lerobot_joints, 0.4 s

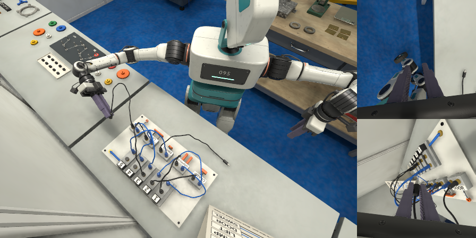R joints 147 121 -120 89 -53 87 57, 379 -493 1036, 61 69 -39, -63 13 -77, 14. L joints 123 81 -95 123 -65 108 -68, 307 339 1057, -4 -8 -100, 91 -42 0, 27. Torso joints 346. Base. Camera 738 -84 1767, -48 -10 -87, -21 98 0
{"right_j1.pos": 146.7, "right_j2.pos": 120.6, "right_j3.pos": -120.3, "right_j4.pos": 88.9, "right_j5.pos": -52.9, "right_j6.pos": 86.6, "right_j7.pos": 56.7, "right_grip.pos": 11, "left_j1.pos": 123.1, "left_j2.pos": 81.3, "left_j3.pos": -95.1, "left_j4.pos": 123.1, "left_j5.pos": -64.9, "left_j6.pos": 108.3, "left_j7.pos": -68.1, "left_grip.pos": 21, "t1.pos": 345.6, "forward.pos": 0.0, "left.pos": 0.0, "turn_left.pos": 0.0}

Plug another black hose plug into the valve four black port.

{"right_j1.pos": 139.0, "right_j2.pos": 101.8, "right_j3.pos": -136.3, "right_j4.pos": 82.4, "right_j5.pos": -41.5, "right_j6.pos": 71.4, "right_j7.pos": 58.7, "right_grip.pos": 0, "left_j1.pos": 122.8, "left_j2.pos": 81.6, "left_j3.pos": -95.4, "left_j4.pos": 123.5, "left_j5.pos": -65.4, "left_j6.pos": 107.9, "left_j7.pos": -68.3, "left_grip.pos": 21, "t1.pos": 349.3, "forward.pos": 0.0, "left.pos": 0.0, "turn_left.pos": 0.0}
